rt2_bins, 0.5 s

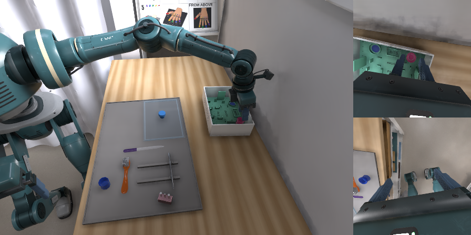R 413 54 92, 0 0 -100, 0 -100 0, 110. L 402 757 71, 10 22 -97, 90 -43 0, 36. Base. Camera 737 307 565, -62 33 -72, 46 89 1

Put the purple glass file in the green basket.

0 128 128 128 128 128 128 0 115 45 142 115 133 134 201 128 128 128
